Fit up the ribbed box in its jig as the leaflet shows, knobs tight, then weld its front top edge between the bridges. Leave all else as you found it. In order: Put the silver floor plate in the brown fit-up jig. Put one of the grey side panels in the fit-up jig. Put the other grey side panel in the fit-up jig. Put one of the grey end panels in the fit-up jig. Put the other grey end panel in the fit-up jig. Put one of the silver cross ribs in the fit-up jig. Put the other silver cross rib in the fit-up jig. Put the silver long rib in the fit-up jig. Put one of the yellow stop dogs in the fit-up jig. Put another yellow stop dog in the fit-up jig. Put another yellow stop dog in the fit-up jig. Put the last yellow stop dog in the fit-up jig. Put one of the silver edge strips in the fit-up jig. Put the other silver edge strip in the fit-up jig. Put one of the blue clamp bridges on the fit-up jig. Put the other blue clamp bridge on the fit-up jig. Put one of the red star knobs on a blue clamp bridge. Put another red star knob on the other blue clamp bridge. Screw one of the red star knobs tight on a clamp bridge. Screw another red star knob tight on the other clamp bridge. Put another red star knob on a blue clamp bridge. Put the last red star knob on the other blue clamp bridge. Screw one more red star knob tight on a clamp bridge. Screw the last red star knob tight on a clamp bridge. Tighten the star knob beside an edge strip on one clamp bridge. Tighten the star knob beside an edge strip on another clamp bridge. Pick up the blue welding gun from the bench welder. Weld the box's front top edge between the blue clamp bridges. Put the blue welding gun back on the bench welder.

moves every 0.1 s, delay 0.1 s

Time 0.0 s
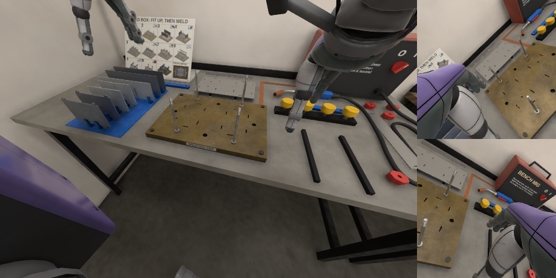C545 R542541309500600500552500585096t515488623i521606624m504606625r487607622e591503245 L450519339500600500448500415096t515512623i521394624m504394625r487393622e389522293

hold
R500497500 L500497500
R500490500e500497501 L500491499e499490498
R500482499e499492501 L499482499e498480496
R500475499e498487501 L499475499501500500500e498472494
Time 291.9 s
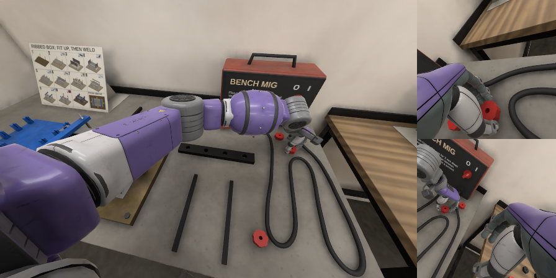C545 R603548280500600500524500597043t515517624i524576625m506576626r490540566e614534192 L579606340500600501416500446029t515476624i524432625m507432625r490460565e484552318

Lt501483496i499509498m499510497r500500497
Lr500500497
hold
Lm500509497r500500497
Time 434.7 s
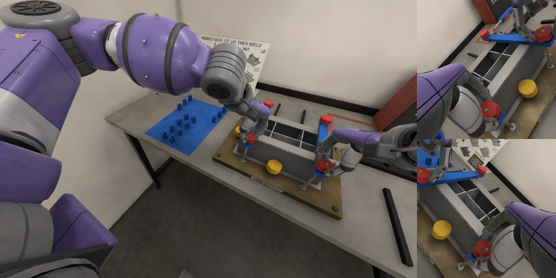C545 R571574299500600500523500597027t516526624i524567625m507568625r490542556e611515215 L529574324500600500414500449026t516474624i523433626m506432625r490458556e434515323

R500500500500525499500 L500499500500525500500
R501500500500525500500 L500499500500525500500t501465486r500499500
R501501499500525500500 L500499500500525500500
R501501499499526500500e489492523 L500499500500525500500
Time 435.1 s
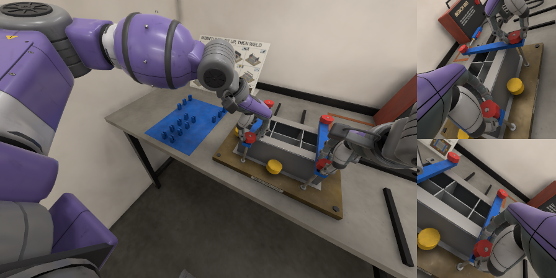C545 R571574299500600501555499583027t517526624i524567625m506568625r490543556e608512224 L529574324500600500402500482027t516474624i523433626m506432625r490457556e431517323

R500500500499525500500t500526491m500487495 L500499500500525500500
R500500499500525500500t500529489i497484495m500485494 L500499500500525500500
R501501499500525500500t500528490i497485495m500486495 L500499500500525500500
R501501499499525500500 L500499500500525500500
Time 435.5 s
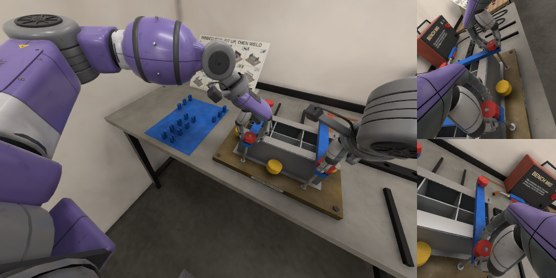C545 R571574299500600501582499558027t517526624i524567625m506568625r490543556e603510233 L529574324500600500402500517027t515474624i523433626m506432625r490457556e432520324

R500501499499525500500t501531488i498483495m500485494 L500499500500526500500e516506505
R500501499500525500500t501535486i497482494m500483493e486498520 L500499500501526500500
R500501499500524500500t502536485i497481494m499482493e484488517 L500499500501525500500
R500501499499525500500e481481516 L501499500500525500500
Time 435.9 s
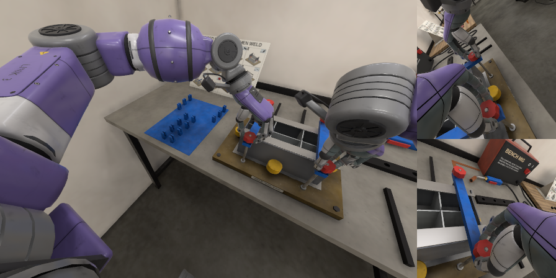C545 R571574299500600500597500526026t516526624i525567625m506568625r490543556e598510241 L529574324500600500414500551027t515474624i523433626m506432625r490457556e438523325

R500501499499525500500e481484515 L501499500500525501500
R500501498499525500500e482487514 L501499500501525501500
R500501498500525500500e483488512 L501499500501525500500
R500501498500523500500 L500499500500523500500
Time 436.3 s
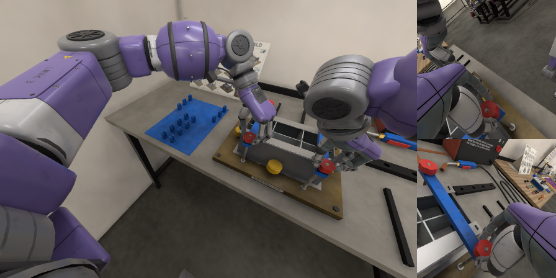C545 R571574300501600500599499490026t517526624i524567625m505567625r490543556e591503248 L529574324500600500437500578027t515474624i523433626m506432625r490457556e446525327

R500501499500515500500 L500499500500515500500
hold
R500501498t500536485i497481493
hold
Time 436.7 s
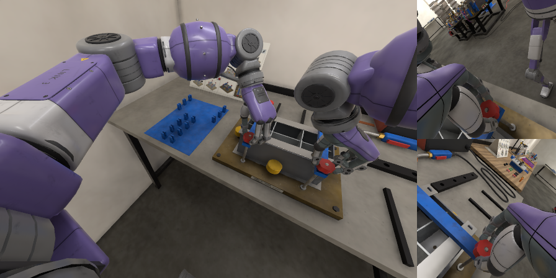C545 R571574300501600500595499468026t517526624i524567625m505567625r490543556e587502251 L529574324500600499456501590027t515474624i523433626m506432625r490457556e452526327

hold
hold
R500500499500500500500
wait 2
R500500499
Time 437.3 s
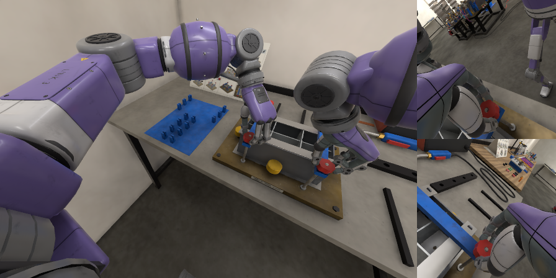C545 R571574300502600500595498467026t516526624i524567625m505567625r490543556e587502251 L529574324500600500456500590027t515474624i523433626m506432625r490457556e452526327

Rt499523493i498488497m501489496 Lt500478493i499512496m500511496
R500501499499498501500t500504499i500498499m500498499 Lt500496499i500502499m500502499
R500501498499490501500t500499500i500501500m500501500 L501499500500492500500t500501500i500499500m500499500
R500501498500472502500t500499500i500501500m499501500 L500499500501473500500t500501500i500499500m500499500
R499501498500456502500t499499500i500502500m500502500 L500499500501456500500t500501500i499498500m500498500e462493496
R499500499500449501500t499499500i500502500m500503500e523494468 L499500499500450500500t500502500i499498500m500498500
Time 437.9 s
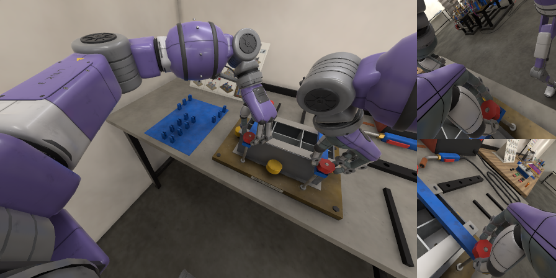C545 R571574299501600500599499484030t518523624i524568625m505568626r490543556e589502248 L529574325500600500442500582031t515477624i524431626m506430625r490457556e448526327

R499500499500448500500t498494500i500507500m500507500r500499503 L500500499500449499500t500507500i499494500m500494500r500501503
R499499500501452501500i499507500m501505500r500498506e525500462 L500499499500453499500i500495500m500496500r500501505
R500501499500454501500t499496500r500498508 L500500499500454499500t500503500i501497500r500501505
R500500499500456501500t499500500i500501500 L500500499500456499500r500501505
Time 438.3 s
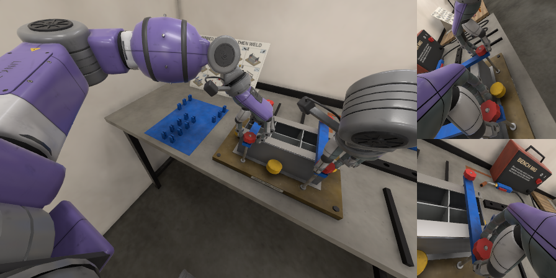C545 R571574299500600500586500551041t516519625i524575626m505574626r490542558e599501235 L529574325499600501403499525041t515482624i523425626m506425625r490458558e434520324

R500500499500457501500i500498500m501500500r500499504e521511460 L500501499500458499500m501500500r500501505
R500500500501455501500r500500503 L500500499500456500500r500501504e507503502
R501500500501452501500e517521463 L501500499500452500500r500501503
R502500500501453501500 L501500500500452499500e526504507
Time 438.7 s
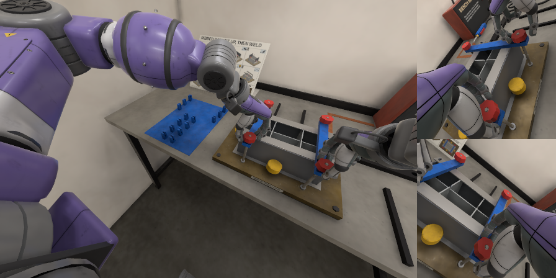C545 R570574299500600499538501592041t515518625i524575626m506575626r490540565e607505219 L529574324499600501407500464042t515482624i524425626m506425625r490459565e432516323

R502499500501455501500 L502498501501455499500
R501499501501462501500 L500501501500462500500
R501499502501477501500 L500500500500476501500
R500499501501491501500
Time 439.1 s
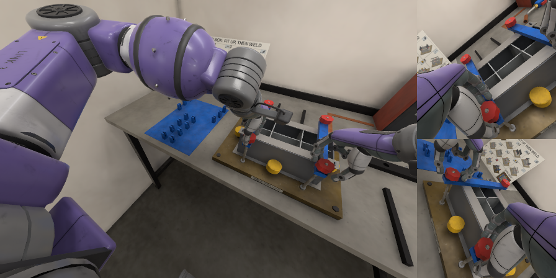C545 R571574299500600499477501597041t515518625i524575626m506575626r490541566e611511210 L529574324501600500445501416042t515482624i524425626m507425625r490460566e443517325

L499500500
R500500500
hold
Rt500504500i500496500m500496500 Lt500497500i500504500m500504500
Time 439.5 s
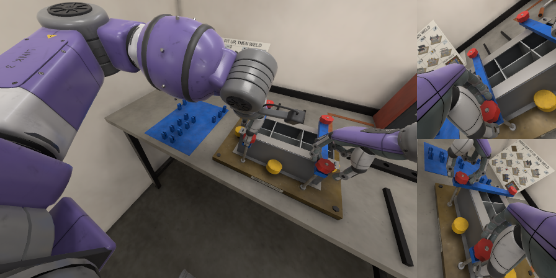C545 R571574299499600500469500595041t515518625i524575626m506575626r490541566e611512210 L529574324500600500452500412042t515482624i524425626m507425625r490460566e446516326

R500500500499501500500t500505500i500494500m500494500 Lt500495500i500506500m500505500
R500500500499502500500t500505500i500494500 L500500500500501500500i500506500m500505500
Rt500505500i500494500m500499500 Lt500496500i500506500m500505500
R500500499500502500500t500505500i500500499 L500500500500502500500t500496500i500501500m499500500
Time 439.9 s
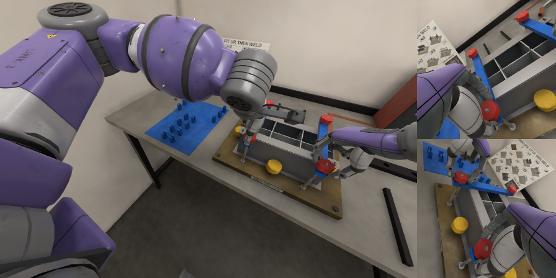C545 R571574299499600499470500596033t515523625i524570626m506571626r490541566e611512210 L529574324500600500452500412034t515478624i524429626m507429626r490460566e445516326

Rt500505500 L500500499500502500500t500496500
R500500499500504500500t500508498i499493498m500493498r500500499 L500500499500504500500t501493499i499506499m500505499
R500500500500512500500t502521493i498484496m500486495r500500497 L500500500500512500500t502480494i498515496m500513495r500500497e490499498
R500500500500520500500t503530488i498479495m499481493 L500501500500520500500t503468488i497521493m500520492
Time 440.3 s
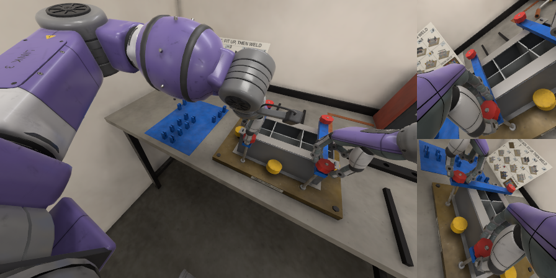C545 R571574299499600499474500596030t515526625i524571625m506572626r490541566e611512210 L529574324500600501449500414030t515475624i524430626m506429626r490460566e444517326

R500500500500525499500t503526491i498483496m499484494r500500497 L499500499500524500500t503465486i497521493m499519492r500500497
R500499500500526499500t504529489i497482495m499483494r500500497 L499500499500525500500t503464485i497521493m499519492r500500497
R500499500500526500500t504533487i497481494m499481493 L500500500500525500500r500500497
R500500500500526500500t505535485i497480493m499481492r500500497e494491515 L499500500500526500500r500500497
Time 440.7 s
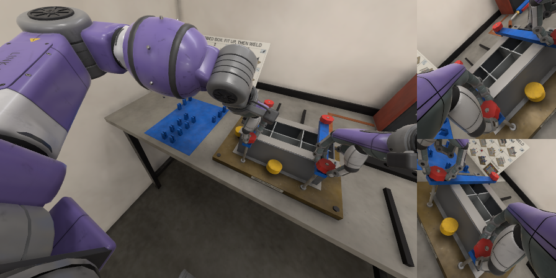C545 R571574299499600500505500600026t515527624i525568625m506570625r490541562e610510212 L529574324500600501425500434026t516474624i524433626m505432625r490460562e437518324

R500500500500525499500r500500497 L499500500499525500500t502465486r500500497
R500500500499525499500 L500500500499526500500e489500497
R501500500499525500500r500501497 L500500500500525500500t501466486r500499497
R501499500500525500500 L500500500500525500500
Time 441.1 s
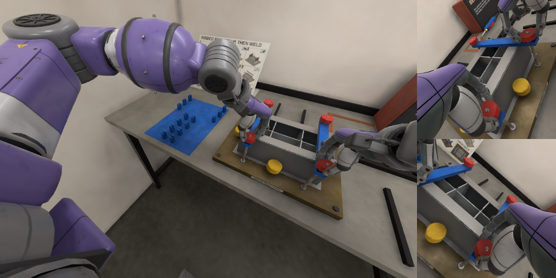C545 R570574299499600500540500592026t515527624i525567625m506569625r490541559e608507219 L529573324500600500406500465026t516474624i523433626m505433625r490460559e432519323

R501500500500525499500 L500500500500525500500
R500500500499526499500r500501499e488491524 L500500500500526500500t500465485m501518493r500499499
R500499500499526500500 L500500500500526500500
R501499500500525500500 L500500500500525500500
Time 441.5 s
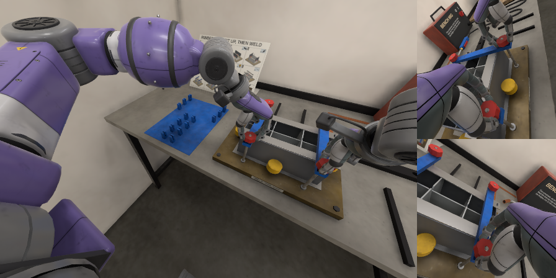C545 R571574299500600500570500572026t516527624i525567625m506569625r490542556e604504228 L529573324500600500400500500026t516474624i523433626m505433625r490458556e431521323

R501500499500525499500 L500500500500525500500
R501500499499525499500e486495521 L500500500500526500500
R501500500499526500500 L500501500500526500500
R501499499500525500500 L500501500500525500500
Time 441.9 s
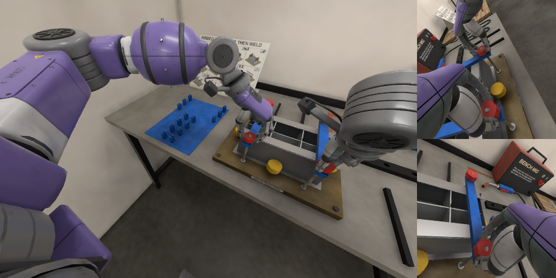C545 R571574299500600500591500542026t516527624i525567625m506569625r490542556e598503237 L529574324500600500406500535026t516474624i524433626m505432625r490458556e435525325

R501499499500525500500 L500501500500526500500t499465485r500499500e518504504
R501500499499526500500 L500500500500526500500
R501499499499526500500 L500500500501526501500
R501499499499526500500e487500515 L500501500501526501500
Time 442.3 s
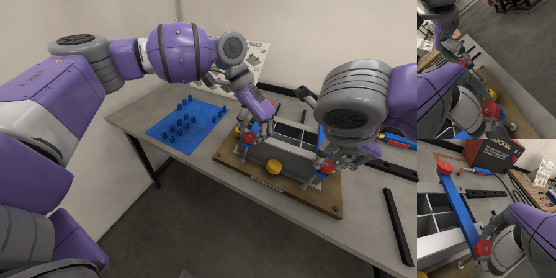C545 R571574299500600500600500508026t516526624i525567625m506568625r490542556e594504244 L529574324500600500425501566026t517474624i523432626m505432625r490457556e442527326

R501500499499525499500e483490513 L500501499500526500500t497466485
R500499499500523499500 L500501499500523500500
R500499499500515500500 L500501499500515500500
Lt494466486
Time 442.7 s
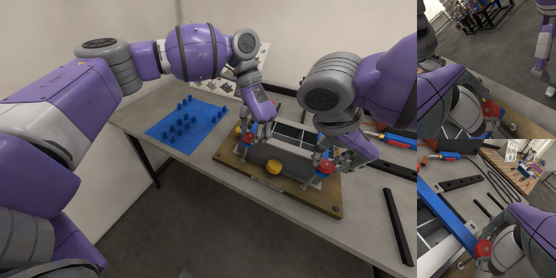C545 R571574300500600500596500472026t514526624i525566625m506569625r490542556e588502250 L529574324501600500452501587026t519474624i523432626m505433625r490457556e451528327

hold
Lt492465485
R500500499500500500500
hold
Rt507536484i496482494r499501500 Lt491465485
L500500500
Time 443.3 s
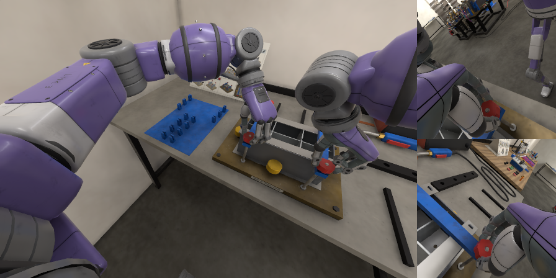C545 R571574300500600500595500468026t514526624i525566625m506569625r490542556e587502251 L529574324500600500455500589026t519474624i523433626m505433625r490457556e452528327

Rt506530489i497485495m500486494 Lt494471490i499517495m500514495
Rt502512497i499494498m500494498r501500500 Lt496489497i500507498m501506498
R500499498499496501500t500499500i501500500m500501500r501499500 L500501500501498500500t500501500i500499500m501500500
R500499498499480501500i501501500 L500501500501482501500t500501500m500499500
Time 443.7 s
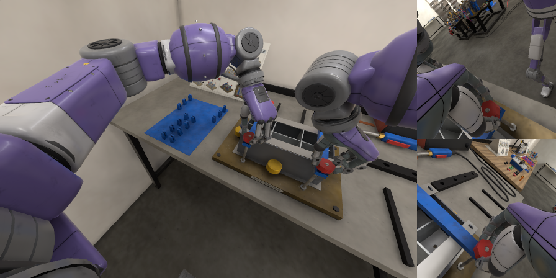C545 R571574300500600500595500468027t514526624i525567625m507569625r489543556e587502251 L529574325500600500455500589026t519474624i524433626m505433625r490457556e452528327

R500499498500462501500t499499500i500502500m500502500 L499501500500463501500t499501500i499498500m500498500
R499499498500450500500t499499500i500502500m500503500e521493471 L499500500500451500500t499501500i499498500m500498500e457492494
R499500499500448500500t499496500i500505500m500505500r500500501 L499500500501449499500t500505500i499496500m500495500r500500501
R499500499500450501500t500494500i499507500m500505500r500499505e524499463 L500499500501451499500t498507500i500494500m500493500r500502505
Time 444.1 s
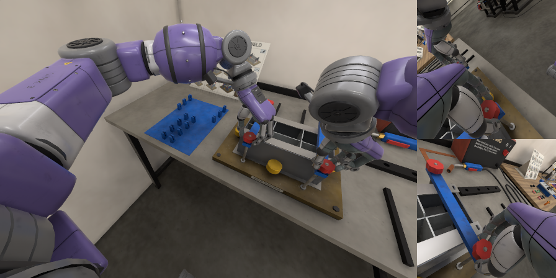C545 R571574299500600499599500512033t514523624i525570625m506571625r490542556e593501244 L529574325499600501422499562032t519477624i523429626m505430626r490457556e441527326

R499500499500452501500t501496500m500503500r500498506 L500499499500452499500t497505500i501496500m501495500r500501505
R500500499500453501500i499502500m500501500r500498506e525507458 L500499499500453498500t497501500m501499500r500501505
R500500499501454501500r500499505 L500499498500455499500r500501505
R500500499501453501500t500501500r500500504 L500499499500454499500t499499500e504495500
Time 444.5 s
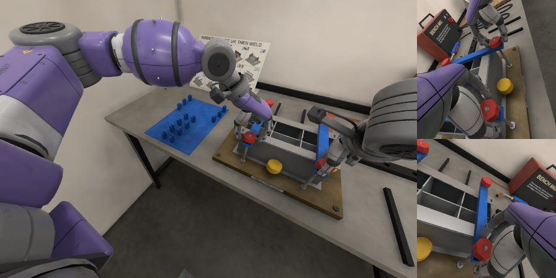C545 R570574299500600499570501572043t515518624i524576625m506575625r490540562e602502229 L529574325499600501400499499043t516482624i523424626m506424626r490458561e431521323

R501501499500451501500e519522461 L501500499500452500500r500501503
R501500500500452501500 L501500500501452499500
R502499500501455501500 L502499501501455499500r500500501
R501499500501459501500 L501500500500459500500
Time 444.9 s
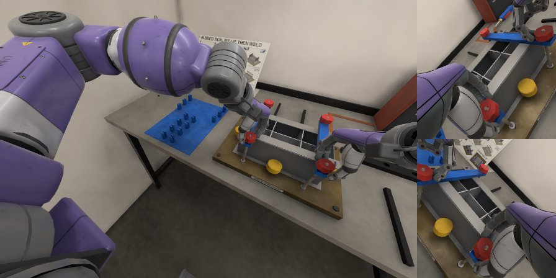C545 R571574299501600498509502600041t515519624i524575625m506575625r490540566e610509214 L529574324499600500422500438042t515481624i524425626m506425626r490460565e436519324

R501498501501473501500 L500499500500473500500
hold
hold
L500501500500500501500
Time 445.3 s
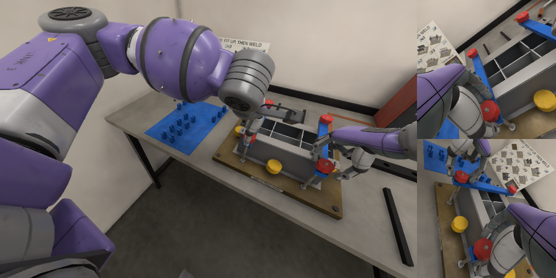C545 R571574299500600499469501595041t515519624i524575625m506575625r490540566e611512210 L529574324500600500452501412042t515481624i524425626m506425626r490459566e445518326

L500501500
Rt500502500i500498500m500497500 Lt500498500i500504500m500503500
Rt500505500i500495500m500495500 Lt500495500i500507500m500506500
R500500500500501500500m500495500 L500500500500501500500
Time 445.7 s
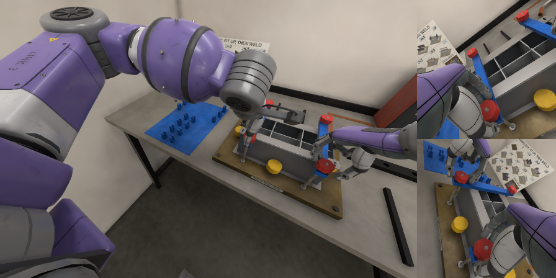C545 R571574299500600499470501595041t515519624i524575625m506575625r490540566e611512210 L529574324500600500452500412041t515481624i524425626m506426626r490459566e445518326

R500501500500502500500t500505500i500495500m500498500 L500500500500502500500t499496500i500507500m500506500
R500501500500502500500t500504500i499500500m500500499 L500500500500502500500t499496500i500502499m500501499
Rt500504500m500501500 L500500499500502500500t500496500
R500500499500502500500t500501500 L500500499500503500500t500495499i499507498m500504498
